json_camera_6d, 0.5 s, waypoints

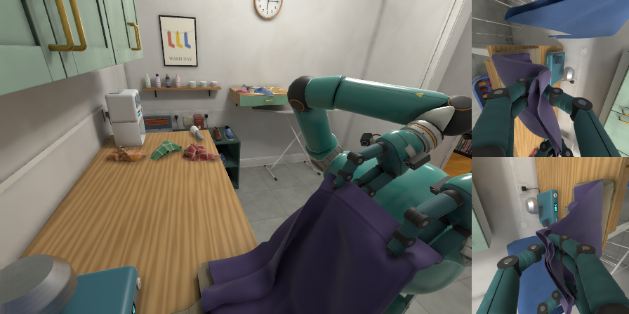R 196 54 390, -84 55 3, 49 72 49, 0, tips 0 -11 146, 12 4 147, -12 3 146. L 220 123 292, -83 55 6, -51 -72 -48, 0, tips 0 -6 141, 12 -22 146, -12 -21 145. Base. Camera 1433, 3 -90 -44
{"right": {"position": [0.196, 0.054, 0.390], "rotation": [-0.251, -0.427, 0.869, 0.486, 0.721, 0.495], "gripper": 0.000, "thumb": [0.000, -0.011, 0.146], "index": [0.012, 0.004, 0.147], "middle": [-0.012, 0.003, 0.146]}, "left": {"position": [0.220, 0.123, 0.292], "rotation": [0.219, 0.426, -0.878, -0.506, -0.719, -0.476], "gripper": 0.000, "thumb": [0.000, -0.006, 0.141], "index": [0.012, -0.022, 0.146], "middle": [-0.012, -0.021, 0.145]}, "base": [0.000, 0.000, 0.000]}

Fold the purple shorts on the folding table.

{"right": {"position": [0.157, 0.030, 0.371], "rotation": [-0.249, -0.400, 0.882, 0.444, 0.763, 0.471], "gripper": 0.000, "thumb": [0.000, 0.017, 0.129], "index": [0.012, -0.019, 0.134], "middle": [-0.012, -0.017, 0.134]}, "left": {"position": [0.183, 0.094, 0.272], "rotation": [0.221, 0.397, -0.891, -0.465, -0.760, -0.454], "gripper": 0.000, "thumb": [0.000, -0.024, 0.128], "index": [0.012, -0.002, 0.139], "middle": [-0.012, -0.004, 0.139]}, "base": [0.000, 0.000, 0.000]}
